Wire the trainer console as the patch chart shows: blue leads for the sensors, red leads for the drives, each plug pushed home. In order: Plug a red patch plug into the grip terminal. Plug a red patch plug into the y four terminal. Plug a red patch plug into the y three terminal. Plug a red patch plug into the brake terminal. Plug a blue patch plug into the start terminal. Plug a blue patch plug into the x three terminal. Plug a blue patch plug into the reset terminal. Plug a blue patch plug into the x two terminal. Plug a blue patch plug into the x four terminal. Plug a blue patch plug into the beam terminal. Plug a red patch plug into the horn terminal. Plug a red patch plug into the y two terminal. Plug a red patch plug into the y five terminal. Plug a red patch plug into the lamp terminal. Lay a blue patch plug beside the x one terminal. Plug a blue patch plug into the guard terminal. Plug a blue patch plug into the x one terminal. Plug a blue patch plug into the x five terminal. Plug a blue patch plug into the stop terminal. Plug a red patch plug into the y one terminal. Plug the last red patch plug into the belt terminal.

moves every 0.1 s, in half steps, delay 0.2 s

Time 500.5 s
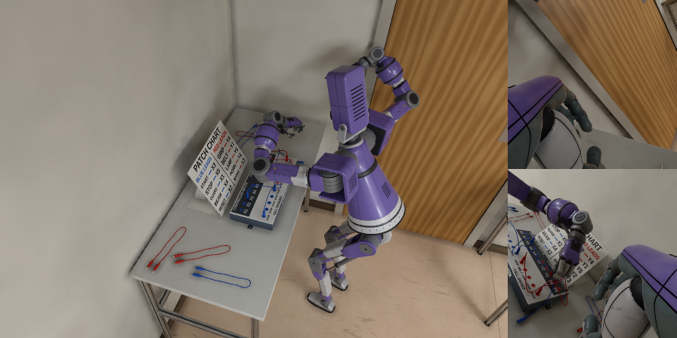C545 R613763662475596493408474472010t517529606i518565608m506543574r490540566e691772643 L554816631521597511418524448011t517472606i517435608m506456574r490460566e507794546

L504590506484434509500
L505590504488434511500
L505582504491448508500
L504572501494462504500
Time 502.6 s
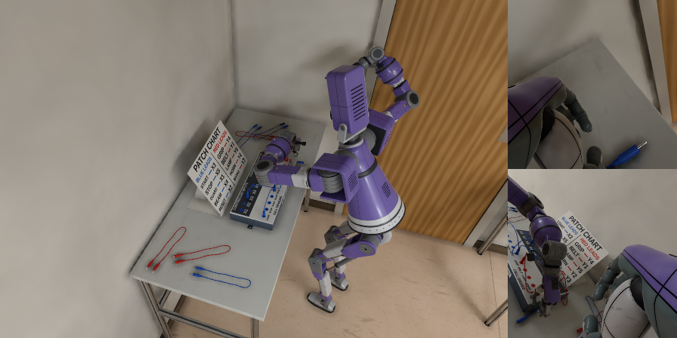C545 R613763661475596493408473472010t517529606i518565608m506543574r490540566e691772642 L558852633512599497471500404011t517472606i517435608m506456574r490460566e510802546

L510558495501488509500
L505556497500492506500
L502544501501496504500
L500532500
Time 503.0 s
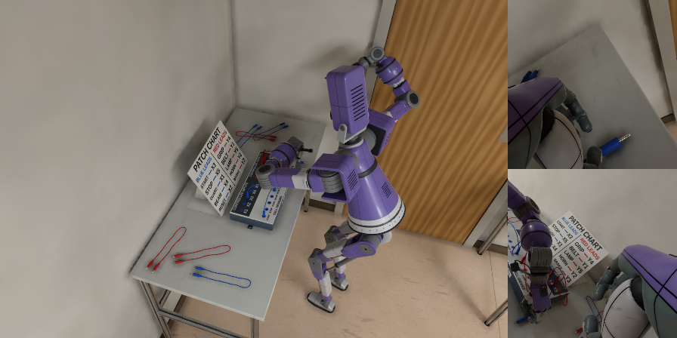C545 R613763661474596493408473472010t517529606i518565608m506543574r490540566e691772642 L561862632506600499480500402011t517472606i517435608m506456574r490460566e512807546

L500518500
L498512499
hold
Lt500499500
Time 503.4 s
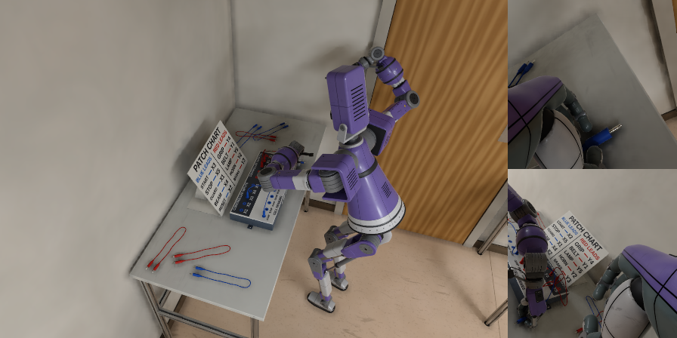C545 R613763661474596493408473472010t517529606i518565608m506543574r490540566e691772642 L561868632504600499481500402011t518472606i517435608m506456574r490460566e514811545

L500502500
hold
hold
L497502501t499500500
L497504501t499497500i500503500
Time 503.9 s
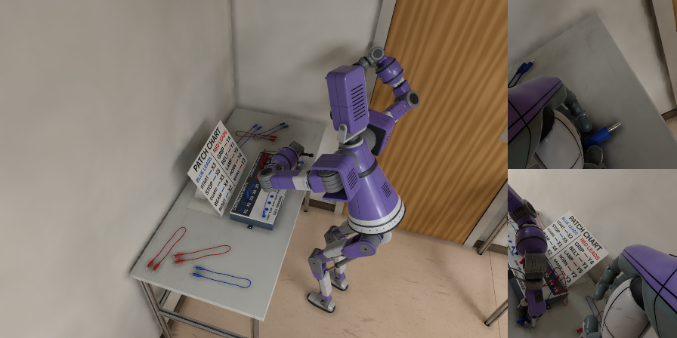C545 R613763661474596493408473472010t517529606i518565608m506543574r490540566e691772642 L561869632504600499481500402011t518471606i517435608m506456574r490460566e514812545

Lt500495500i501505500
Li501505500
Li501505500
Lt499498500i500505500
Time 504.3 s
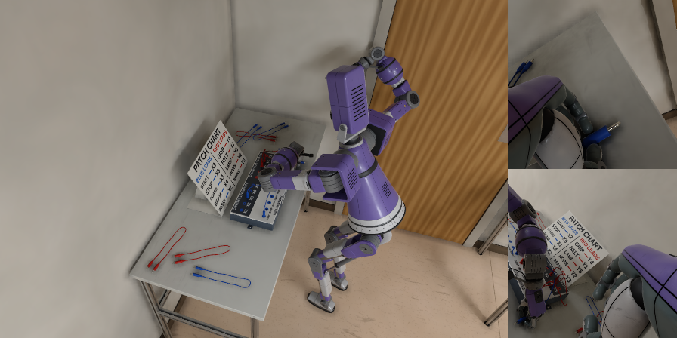C545 R613763661474596493408473472010t517529606i518565608m506543574r490540566e691772642 L561869632504600499481500402006t518468607i518438608m506456574r490460566e514812545

Lt499498500i500505500
Lt499502499i500501499
Lt500498498i501503497m500500499r500500499
Lt500494497i501506496m500500497r500500497
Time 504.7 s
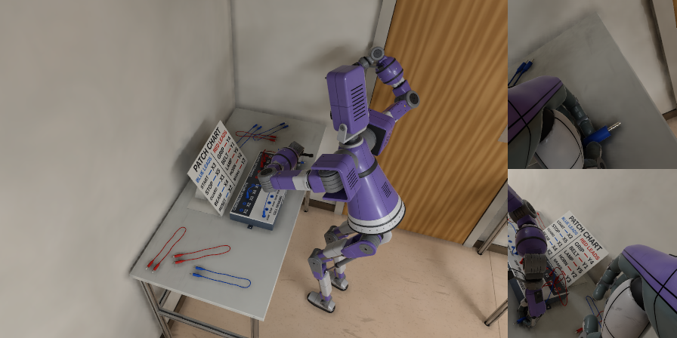C545 R613763661474596493408473472010t517529606i518565608m506543574r490540566e691772642 L561869632504600500481500402002t518467607i518443609m507456574r490460566e514812545

Lt500492496i501507496
L500500500m500500497r500500497
Lt500492497i501508497m500500497r500500497
Lt500493497m500500497
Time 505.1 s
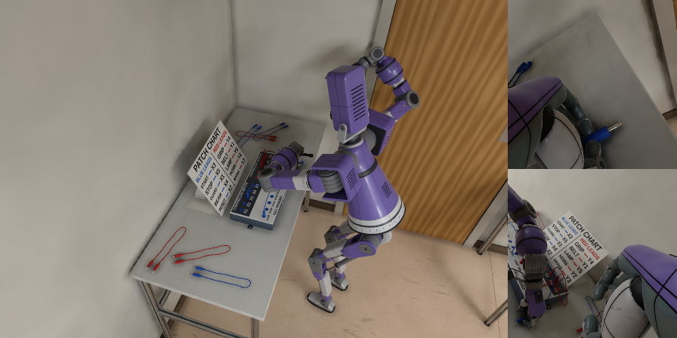C545 R613763661474596493408473472010t517529606i518565608m506543574r490540566e691772642 L561869632504600499481500402000t518465605i519444607m507456572r490460563e514812545

Lm500500497r500500497
Lm500500497r500499497
hold
L504500508499498497500m500500497r500499498
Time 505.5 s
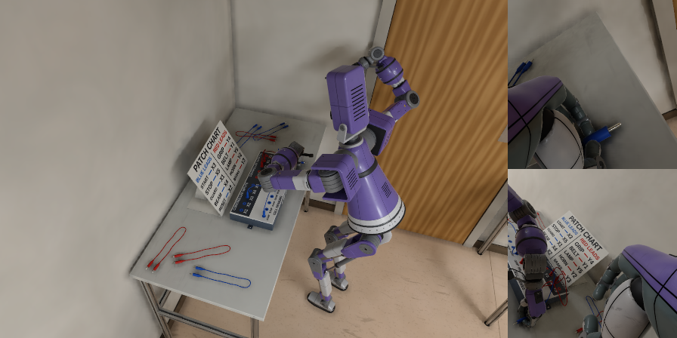C545 R613763661474596493408473472010t517529606i518565608m506543574r490540566e691772642 L561869632504600499481500402000t518465606i519444608m507456568r490459560e514812545

L509500518499496496500
L513500530499496491500m500500497r500499498
L515502537499496485500t500494497i501507496m500499498e516498529
L516502541497494478500t500496499i501504498r500499499
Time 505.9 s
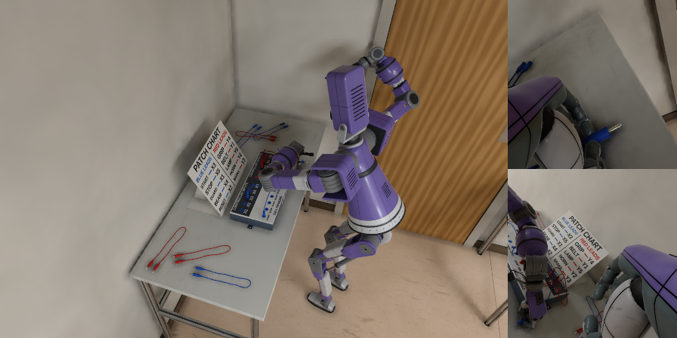C545 R613763661474596493408473472010t517529606i518565608m506543574r490540566e691772642 L562869634506600499483500401000t518465606i519444608m507456565r490458557e515813547

L516500541496494473500t500497499i501503498
L515500537496494467500
L513502530495496465500m500500501r500500501
L509502522497496465500
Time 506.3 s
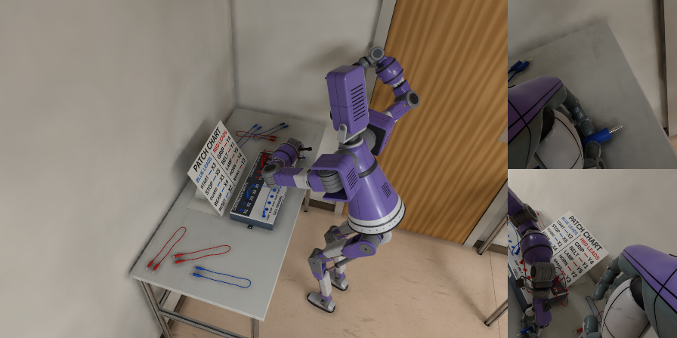C545 R613763661475596493408473472010t517529606i518565608m506543574r490540566e691772642 L566869642522598497487500401001t518466606i519444608m507455563r490457556e519813552

L505502516498498470500
L501502509498498476500
L501502504498498480500i500505498
Lt501495498
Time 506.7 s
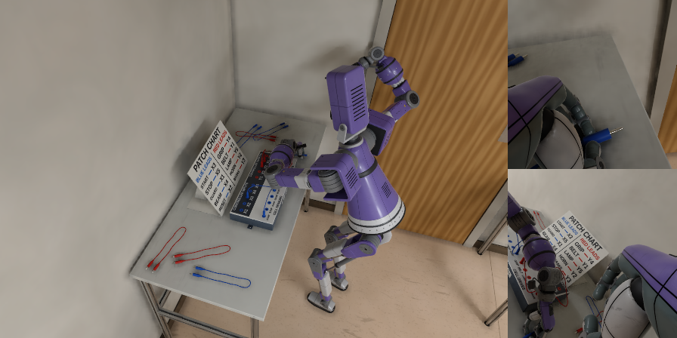C545 R613763661474596493408473472010t517529606i518565608m506543574r490540566e691772642 L569869647544590495489500401001t518466606i519444608m507455564r490457557e522816554

Lt501497498i501504498
Lt501496498
Lt500497498m500500499r500500499
L500500500t500496499
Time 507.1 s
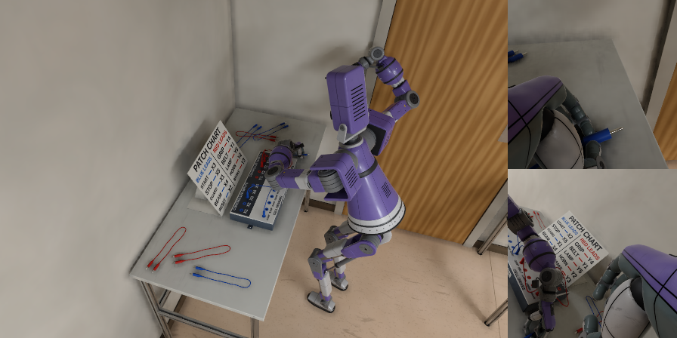C545 R613763661474596493408473472010t517529606i518565608m506543574r490540566e691772642 L569869647550587495490500401001t519466606i519444608m507455564r490457557e524818554

L501494498t500496498i501505497
L501486498
L500468500
L502450501i500505498
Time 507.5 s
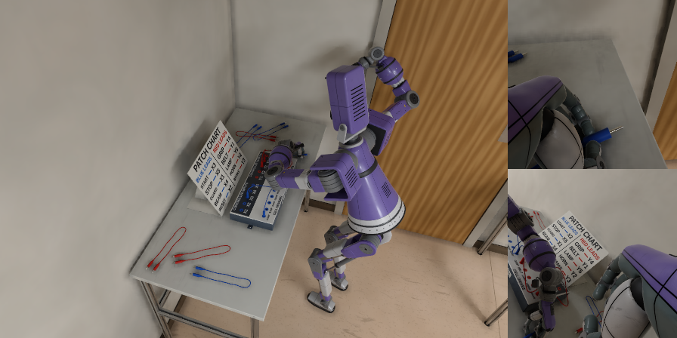C545 R613763661474596493408473472010t517529606i518565608m506543574r490540566e691772642 L569868646549587495490500401001t518466606i519444608m507455563r490457556e523818554

L500434500501502498500e478466501
L496420499503502497500
L491400497506502496500
L489386494508504494500
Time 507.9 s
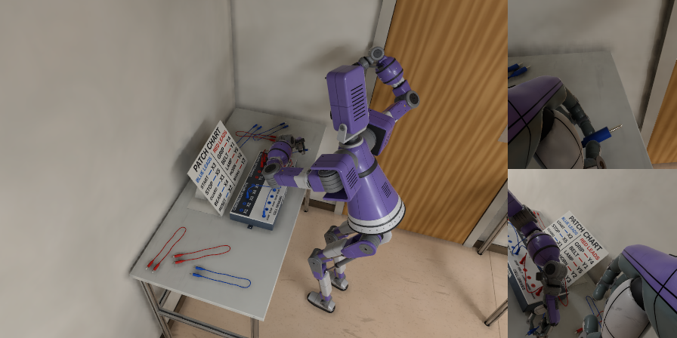C545 R613763661474596493408473472010t517529606i518565608m506543574r490540566e691772642 L569857646550587495489501401001t518466606i519444608m507455563r490457556e520814554

L485378489513504492500t500495498i501506497
L482378483518506489500t500494497i501507496e467466472
L466386476525504489500t501492497i502508496e464476456
L449394470530502491500t501491496i502509495e464486444
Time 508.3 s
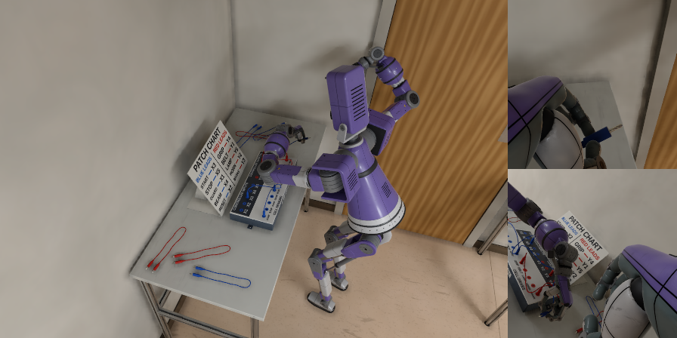C545 R613763661474596492408473472010t517529606i518565608m506543574r490540566e691772642 L567834645554584501487509401001t518466606i519444608m507455563r490457556e514806551

L432410458534500494500t501490495i502509494
L418426449539496498500t501489494i501510493
L407452437539492505500
L402474429537490510500i502510494
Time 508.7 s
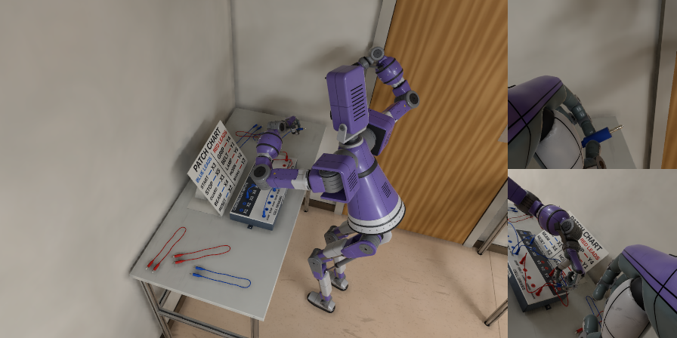C545 R613763661474596492408473472010t517529606i518565608m506543574r490540566e691772642 L556813639557580518487531406000t518465606i519445608m507455563r490457556e507802540

L404490423533488515500
L407498420529488520500e500514382
L411502413525486525500e507504380
L418504411522486529500e514500384
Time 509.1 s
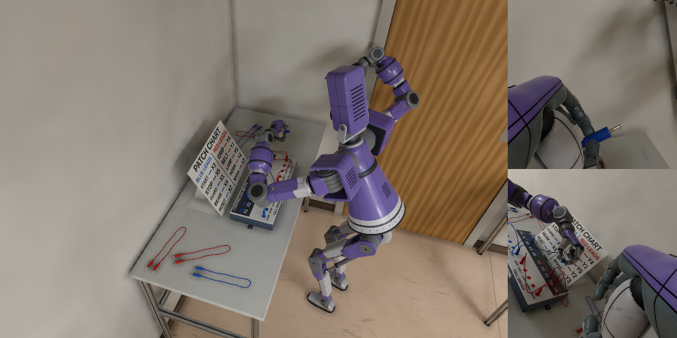C545 R613763661474596492408473472010t517529606i518565608m506543574r490540566e691772642 L536808625548577543490553416000t518465606i519445607m507455563r490457556e504807518

L421506410519488532500e521496389
L419504407518488535500e526488391
L426502407514488539500
L430504407512490540500
